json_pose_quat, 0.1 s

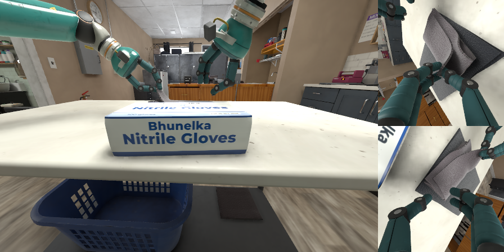R 572 -34 952, 43 36 -82, 63 53 57, 34, tips 0 -26 145, 12 25 147, -12 25 147. L 646 143 938, 27 -70 -67, -25 62 -75, 0, tips 0 5 146, 12 -6 147, -12 -4 148. Head 3 20. Camera 190 5 963, 94 5 -34, 5 -100 0
{"right": {"position": [0.572, -0.034, 0.952], "rotation": [0.126, 0.403, 0.866, 0.268], "gripper": 0.034, "thumb": [0.000, -0.026, 0.145], "index": [0.012, 0.025, 0.147], "middle": [-0.012, 0.025, 0.147]}, "left": {"position": [0.646, 0.143, 0.938], "rotation": [0.074, -0.173, 0.896, -0.402], "gripper": 0.000, "thumb": [0.000, 0.005, 0.146], "index": [0.012, -0.006, 0.147], "middle": [-0.012, -0.004, 0.148]}, "head": [0.052, 0.350]}

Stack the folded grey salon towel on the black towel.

{"right": {"gripper": 0.035}, "left": {"position": [0.644, 0.134, 0.941], "thumb": [0.000, -0.010, 0.139], "index": [0.012, 0.004, 0.142], "middle": [-0.012, 0.008, 0.142]}}
